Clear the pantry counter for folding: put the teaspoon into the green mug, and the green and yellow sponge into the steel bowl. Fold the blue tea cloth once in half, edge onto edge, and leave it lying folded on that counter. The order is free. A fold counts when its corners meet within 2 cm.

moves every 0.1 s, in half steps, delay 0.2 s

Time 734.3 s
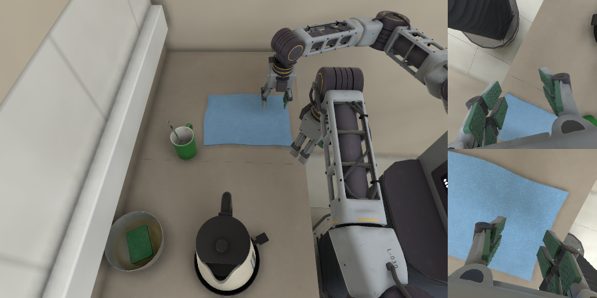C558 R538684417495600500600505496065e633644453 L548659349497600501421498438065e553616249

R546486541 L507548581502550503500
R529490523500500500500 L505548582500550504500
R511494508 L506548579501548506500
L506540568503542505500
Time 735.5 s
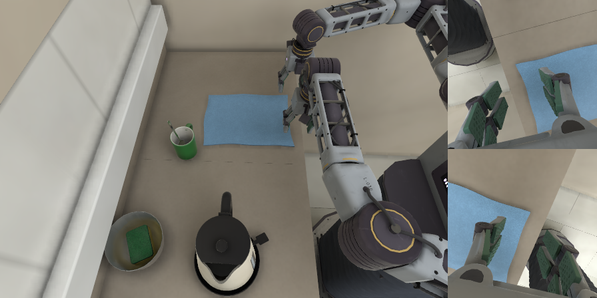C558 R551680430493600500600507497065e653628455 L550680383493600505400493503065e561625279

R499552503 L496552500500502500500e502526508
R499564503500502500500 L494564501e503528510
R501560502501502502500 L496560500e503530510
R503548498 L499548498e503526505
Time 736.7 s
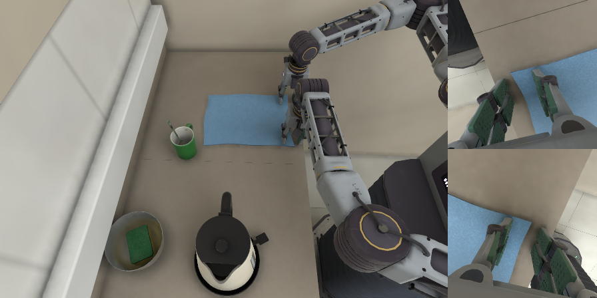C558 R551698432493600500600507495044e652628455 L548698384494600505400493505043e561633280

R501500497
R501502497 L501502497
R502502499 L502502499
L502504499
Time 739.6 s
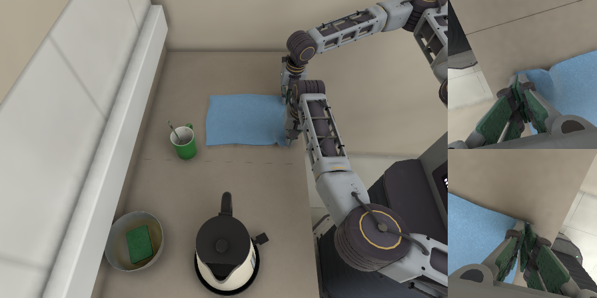C558 R549698432493600500600507495006e651630455 L546699384493600505400493505000e562635281

R520480498 L519476496
R520482495 L521480497
R497500499 L498502497
hold
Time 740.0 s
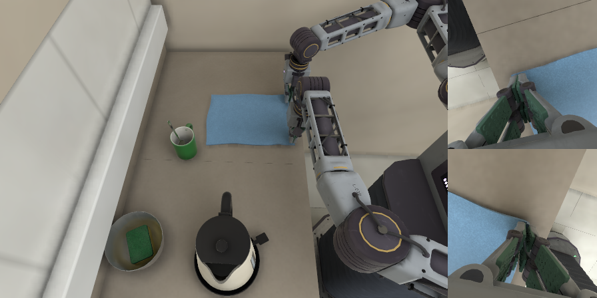C558 R552694431493600500600507495003e653627455 L549695384494600506400494505000e561633280

hold
hold
R504496495
hold
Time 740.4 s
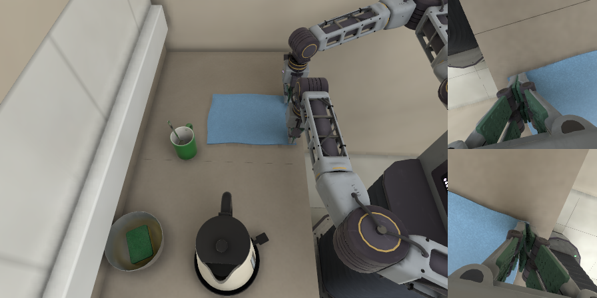C558 R551695432494600500600506495003e652628455 L548696384494600506400494505000e561634280

hold
L502494499500500504520
L503492501500500509538
L506492503
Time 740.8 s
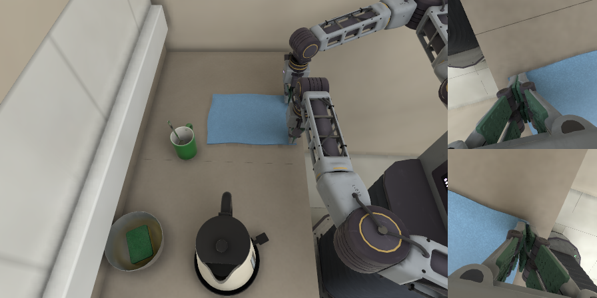C558 R551695432494600500600506495003e652628455 L548696383494600506400493505000e561634280

L509494504500500504533
L508498507
L507500505500500500500
L505504502
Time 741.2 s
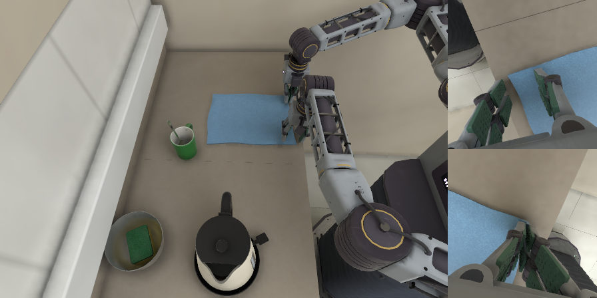C558 R551695432494600500600506495003e652628455 L549695385489599506401489505050e561632281

L502506499
L501504497
hold
hold
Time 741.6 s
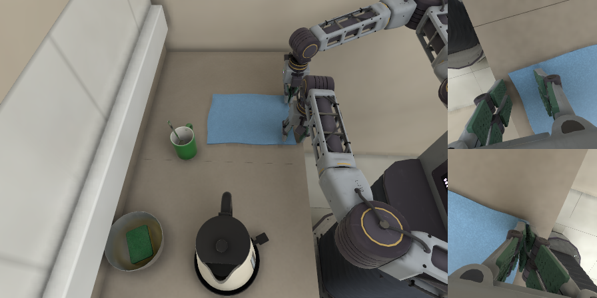C558 R551695432494600500600506495003e652628455 L549697386490599506401489505050e562633282

hold
hold
L503496496
L504494495
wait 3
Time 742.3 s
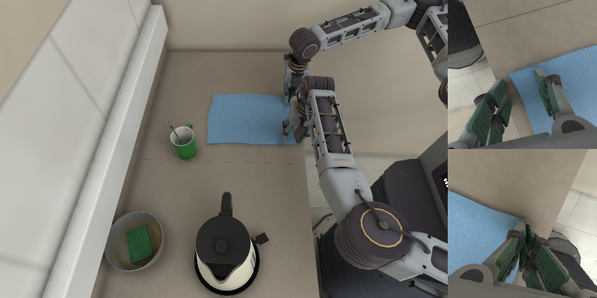C558 R551695432494600500600506495003e652628455 L550697385490599506401489505050e562633281

hold
L502500499
L501502497
L501504497
L501502497
L502502499
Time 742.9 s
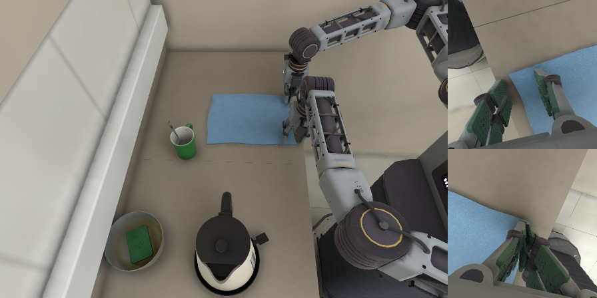C558 R551695432494600500600506495003e652628455 L550697385490599506401489505050e562633281

L502502499
hold
hold
hold
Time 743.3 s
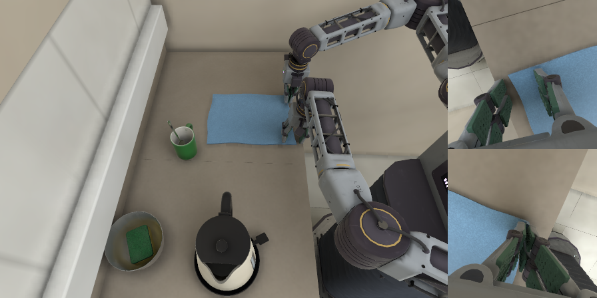C558 R551695432494600500600506495003e652628455 L549699385490599506401489505050e562634282

L503498496
L503500496
L501502497
L501504497
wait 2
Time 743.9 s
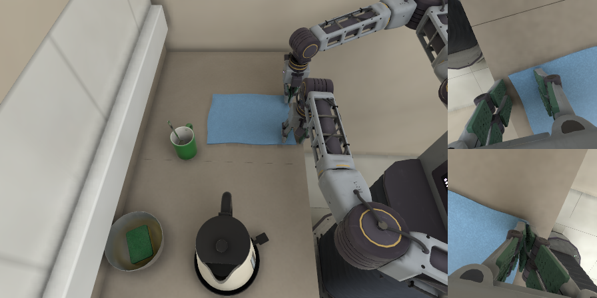C558 R551695431494600500600506495003e652628455 L550699385490599506401489505050e562634282

hold
L499504498502500499500
L496502497503500496500
L495502498503500494500
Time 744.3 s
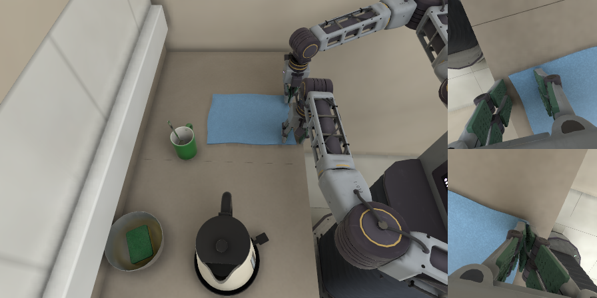C558 R551695432494600500600506495003e652628455 L550699385490599505401490505050e562634282

L496500497503500494500
L496500497504500495500
L499502498
hold
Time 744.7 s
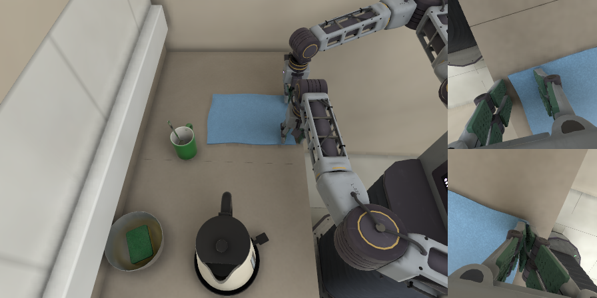C558 R551695432494600500600506495003e652628455 L549699385495600507400495505050e562636281

L503502498500500500500
hold
hold
L501502497500500500493
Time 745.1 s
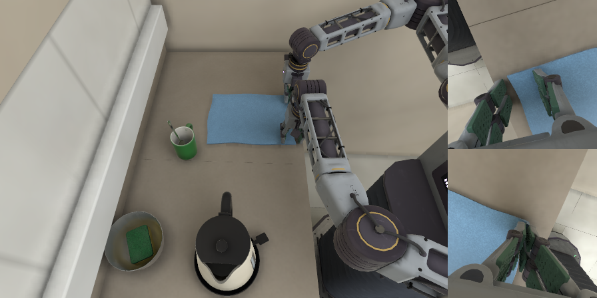C558 R551695431494600500600506495003e652628455 L549699385496600507400495505049e562636281

L499502498501500497500
L496502497501500497489
L496502497
L498504497499500498494
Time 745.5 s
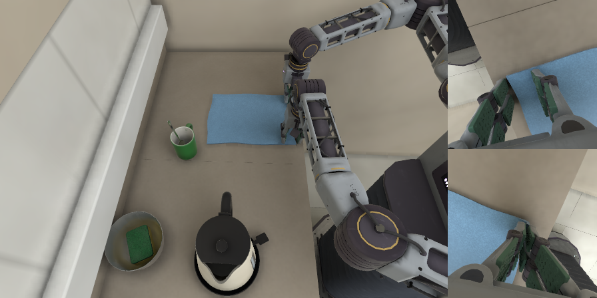C558 R551695432494600500600506495003e652628455 L548699385496600507400496505041e562636281

L496504497
L499504498502500499493
L496504497
L498506497501500497493
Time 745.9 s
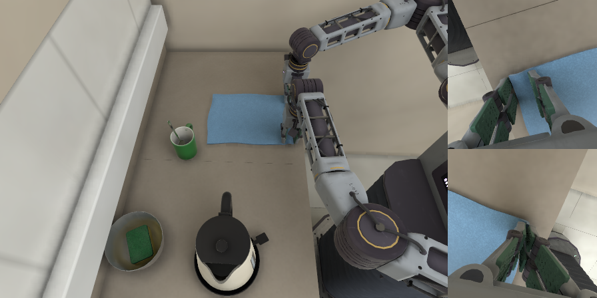C558 R551695432494600500600506495003e652628455 L547699386496600507400496505029e562636282

L496504497
L499504498500500500492
L496504497500500500500
L496504497499500498496
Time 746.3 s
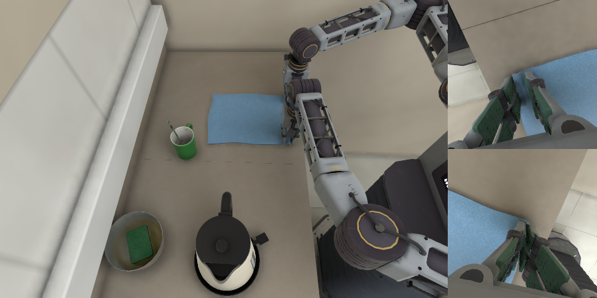C558 R551695431494600500600506495003e652628455 L545699386497600507400496505016e562636282

L496504497
L496504497
L496504497
L496504497
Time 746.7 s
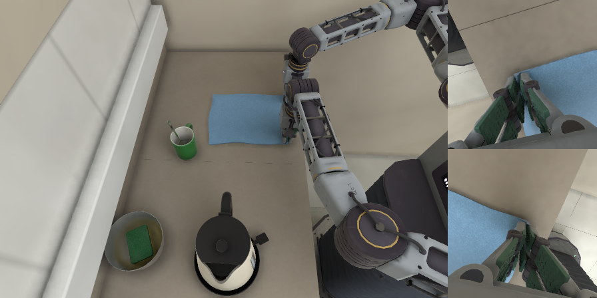C558 R551695432494600500600506495003e652628455 L544699386497600507400497505007e562637282

L496504497
hold
L498504497
hold
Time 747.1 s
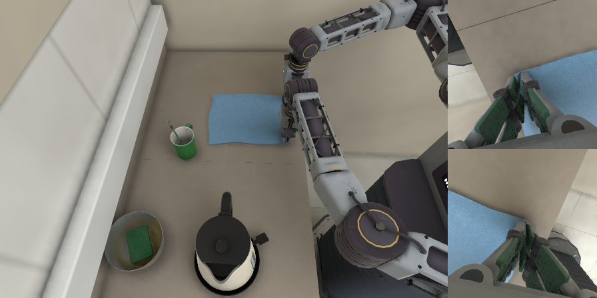C558 R551695432494600500600506495003e652628455 L544699386497600507400497505007e562637282

hold
R502496499 L498502497
R502494499 L498500497
R508488498 L504492495501500502500
R519482496 L513484495
R536478495 L530476492502500499500
R552476494501502497500 L544472493
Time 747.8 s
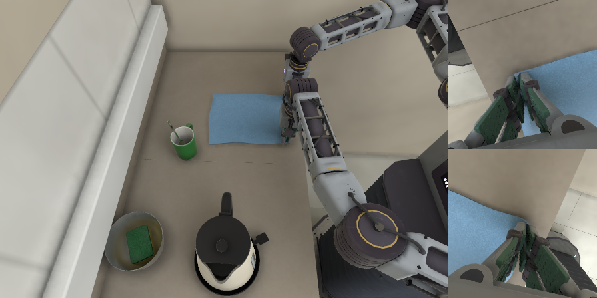C558 R552694431494600500600506495003e653628455 L544698386497600507400496505007e562637282

R563476494500502496500 L555474492502502499500
R570478493499500494500 L560476492502502499500
R572482494 L561478491503502496500e495490491
R570484493500502496500 L560482492
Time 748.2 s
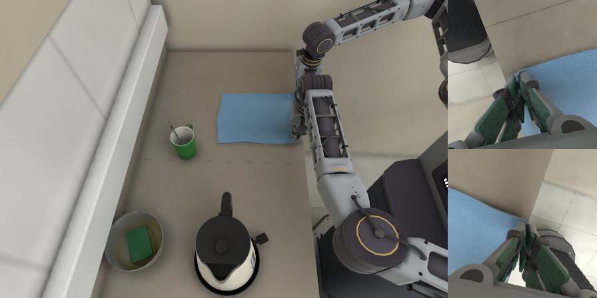C558 R563690431495600501600505494003e662619453 L554693385498600509400497506007e561635279

R563486494500502496500 L554486490
R554488495 L549488493501502497500
R539492496498500497500 L534490495
R526494497 L522494494502500499500
